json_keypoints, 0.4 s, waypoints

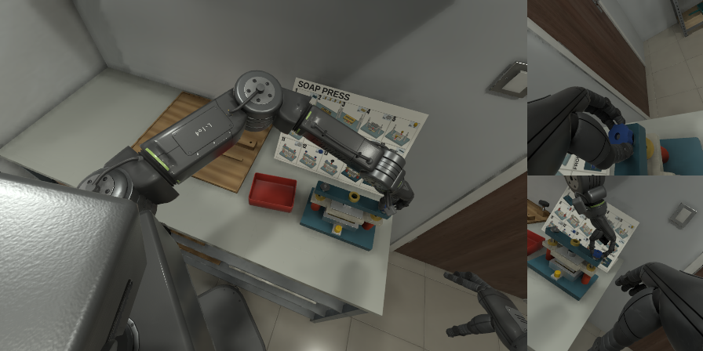R 542 -190 250, -10 27 -96, 72 68 12, 81, tips 13 -10 103, 18 89 104, 3 90 105, -11 90 102, -24 88 86. L 642 32 173, 0 1 -100, -94 33 0, 23, tips 14 -21 104, 22 -55 105, 6 -59 105, -8 -36 47, -18 -35 43. Base. Camera 187 -57 753, 29 47 -83, 88 -47 4
{"right": {"points": [554.0, -221.3, 365.3, 506.2, -223.9, 244.3, 578.6, -155.1, 256.1], "thumb": [12.6, -10.3, 103.3], "index": [17.7, 89.0, 104.3], "middle": [3.3, 89.5, 105.3], "ring": [-10.5, 89.9, 102.2], "little": [-23.6, 87.9, 85.7]}, "left": {"points": [641.6, 31.4, 293.1, 621.4, 39.2, 173.1, 662.3, 24.8, 173.1], "thumb": [14.1, -21.1, 103.9], "index": [21.6, -55.3, 104.6], "middle": [6.0, -58.7, 105.3], "ring": [-8.3, -35.7, 47.0], "little": [-18.4, -34.7, 42.8]}, "base": [0.0, 0.0, 0.000]}

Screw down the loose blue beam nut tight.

{"right": {"points": [554.1, -220.9, 365.3, 506.3, -223.6, 244.3, 578.7, -154.7, 256.0], "thumb": [12.5, -10.3, 103.3]}, "left": {"points": [641.5, 33.3, 294.9, 627.2, 39.3, 174.9, 656.1, 29.0, 174.9], "thumb": [13.8, -21.6, 104.0], "index": [21.3, -55.2, 104.6], "middle": [5.2, -58.8, 105.4], "ring": [-8.4, -35.8, 46.8], "little": [-18.1, -34.7, 42.8]}}
